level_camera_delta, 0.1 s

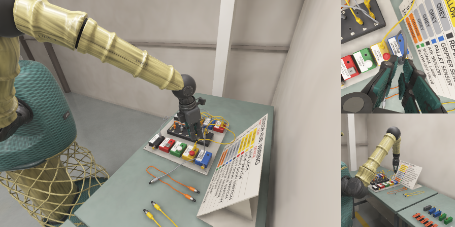R 83 438 539, 21 97 9, 35 1 -93, 14. Base. Camera 1510, -3 52 85, 100 5 0

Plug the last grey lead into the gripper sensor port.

R532541512506490486486 B500500500
